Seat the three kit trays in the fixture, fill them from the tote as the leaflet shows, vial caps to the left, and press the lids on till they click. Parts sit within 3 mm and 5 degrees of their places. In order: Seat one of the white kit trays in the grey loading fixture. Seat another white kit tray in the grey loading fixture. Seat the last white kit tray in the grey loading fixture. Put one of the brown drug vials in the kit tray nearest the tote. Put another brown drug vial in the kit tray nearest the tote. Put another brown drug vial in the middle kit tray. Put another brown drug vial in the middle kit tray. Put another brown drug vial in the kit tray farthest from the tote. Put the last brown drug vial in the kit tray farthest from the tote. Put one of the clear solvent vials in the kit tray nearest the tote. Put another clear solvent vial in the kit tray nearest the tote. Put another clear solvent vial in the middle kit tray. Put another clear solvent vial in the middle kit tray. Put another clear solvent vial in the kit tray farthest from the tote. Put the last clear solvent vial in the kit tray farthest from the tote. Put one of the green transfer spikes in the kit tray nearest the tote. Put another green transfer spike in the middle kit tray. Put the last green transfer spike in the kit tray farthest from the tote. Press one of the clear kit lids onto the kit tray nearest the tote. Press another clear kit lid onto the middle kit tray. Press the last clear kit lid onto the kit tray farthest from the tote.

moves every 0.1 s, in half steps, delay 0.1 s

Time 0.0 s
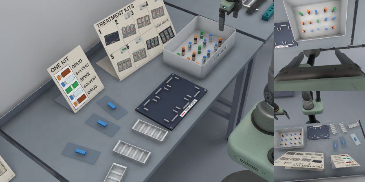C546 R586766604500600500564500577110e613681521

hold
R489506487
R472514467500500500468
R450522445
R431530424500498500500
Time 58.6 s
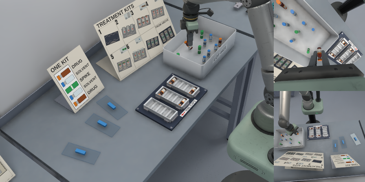C546 R543791598505599486516485402015e591693543

R459522380505452451500
R458524381507450452500
R456522380511448454500
R457522379514448455500
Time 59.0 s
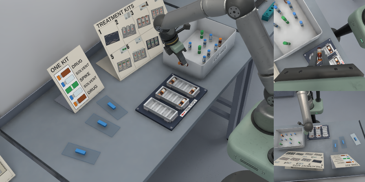C546 R534796571544590498544477413015e575696534

R458524377518448457500e419540440
R457528379520450461500e419548435
R459532384518458469500
R463536389515468476500
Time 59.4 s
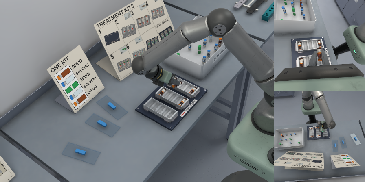C546 R524801544565570531566469432015e558704520

R471540408510480485500
R478544430506490492500
R486540457501496498500
R493536478
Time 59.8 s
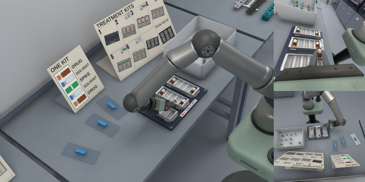C546 R518810524566557548573466441015e545715507

R498522495
R500508500500500500500
hold
hold
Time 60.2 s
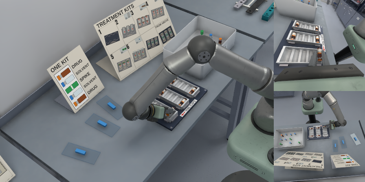C546 R517815521566558549573466441015e543719506

R500504500
R500510500
R500516500
R500518500
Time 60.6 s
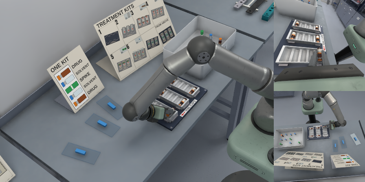C546 R517816521566558549573466441015e542719506

R500516500
R500512500500500500513
hold
hold
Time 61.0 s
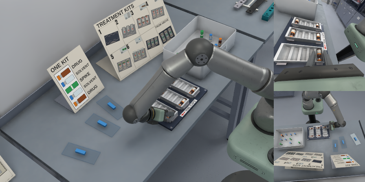C546 R517819521566558549573466441028e541721506

hold
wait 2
R501472503e511484510
R504444509499498502500
R518424530495494504500
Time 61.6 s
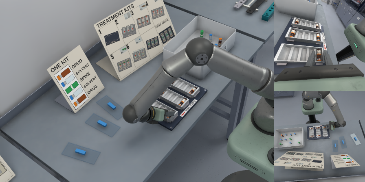C546 R517817521566558549573466441028e542720507

R531416552491490509500
R546428580485480517500
R558450597477472522500
R563472605467466524500
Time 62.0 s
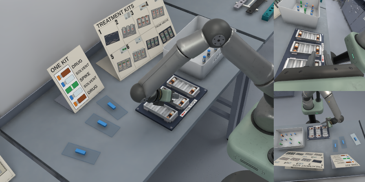C546 R523801533556566550581468451028e558702511

R561486608463460524500
R561494608459458522500
R562498606458458516500
R560502606456458511500
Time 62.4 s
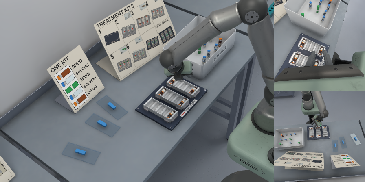C546 R537797556530586541595475485028e586686518

R556502601455458508500
R556502601455458504500
R558502602457456500500
R558504605455452495500e509530595
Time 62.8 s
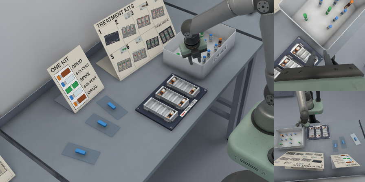C546 R550797579514598516596482522028e598684526

R560504606455450488500
R565504606455450483500
R563504605456450480500
R563506605459448474500
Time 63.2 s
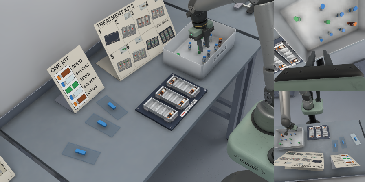C546 R563798602521597488580490560028e599693549

R563510605463448472500
R563518600472456472500
R560528597481464476500
R550540582487474482500
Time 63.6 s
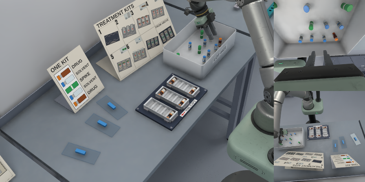C546 R577800625545585474552499586028e594712570

R538550562495486488500
R523550539499492493500
R509542518
R501526507
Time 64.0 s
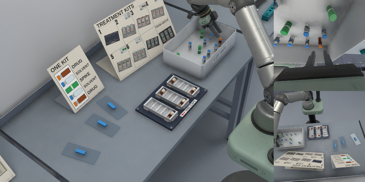C546 R586810639556579474541501591028e592727581

R499510502
hold
hold
R498514499
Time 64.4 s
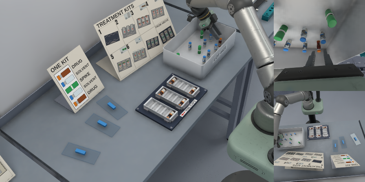C546 R586813640557579475540500592028e591729582

R499528497
R499534497e503514511
R500530500
R502522501
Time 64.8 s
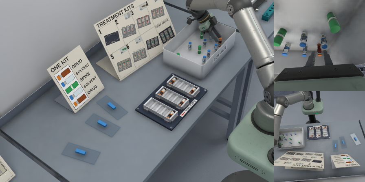C546 R586818640557579475540500592028e591731583

R500514500
hold
hold
R500500500500500500483
